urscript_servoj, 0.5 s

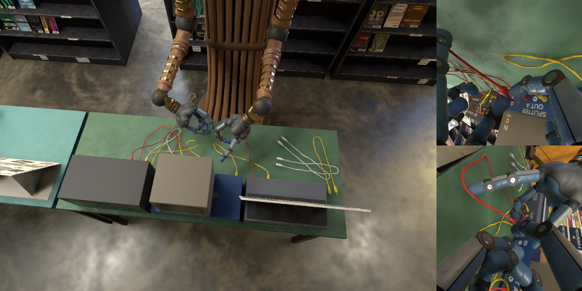R joints -3 -14 15 95 71 -79 -37, 497 -97 908, 31 86 -40, 87 -9 49, 0, tips 0 17 152, 18 0 179, 0 -24 111, -18 0 179. L joints 29 -10 -37 100 32 -71 -87, 543 -32 884, 27 -62 -74, 6 78 -63, 5, tips 0 13 161, 120 1 176, 0 -11 161, -116 0 177. Torso joints 588. Base. Camera 1102 41 2061, -41 -7 -91, -10 99 -3
servoj([-0.0497, -0.2397, 0.2556, 1.6578, 1.2412, -1.3852, -0.6450]) # right
rq_move(255) # right
set_thumb([0.000, 0.017, 0.152]) # right
set_index([0.018, 0.000, 0.179]) # right
set_middle([0.000, -0.024, 0.111]) # right
set_ring([-0.018, 0.000, 0.179]) # right
servoj([0.5132, -0.1729, -0.6454, 1.7455, 0.5573, -1.2462, -1.5153]) # left
rq_move(249) # left
set_thumb([0.000, 0.013, 0.161]) # left
set_index([0.120, 0.001, 0.176]) # left
set_middle([0.000, -0.011, 0.161]) # left
set_ring([-0.116, 0.000, 0.177]) # left
set_torso([0.588])
set_base([0.000, 0.000, 0.0000])

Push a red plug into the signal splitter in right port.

servoj([-0.0621, -0.2299, 0.2227, 1.6317, 1.2373, -1.3347, -0.6450]) # right
set_thumb([0.000, 0.019, 0.151]) # right
set_index([0.018, -0.001, 0.179]) # right
set_middle([0.000, -0.026, 0.113]) # right
servoj([0.5859, -0.2708, -0.6390, 1.7669, 0.5855, -1.1211, -1.4139]) # left
rq_move(255) # left
set_thumb([0.000, 0.007, 0.157]) # left
set_index([0.120, 0.000, 0.176]) # left
set_middle([0.000, -0.002, 0.154]) # left
set_base([0.000, 0.000, -0.0003])
